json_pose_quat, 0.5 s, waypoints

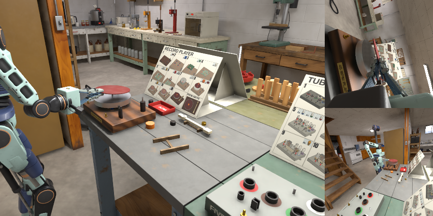R 363 -286 124, 95 31 -9, 8 2 100, 3. Base. Camera -22 -1247 487, 56 72 -40, 79 -61 0
{"arm": {"position": [0.363, -0.286, 0.124], "rotation": [0.396, 0.433, 0.596, 0.548], "gripper": 0.003}, "base": [0.000, 0.000, 0.000]}

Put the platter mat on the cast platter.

{"arm": {"position": [0.361, -0.288, 0.113], "rotation": [0.401, 0.427, 0.592, 0.554], "gripper": 0.004}}
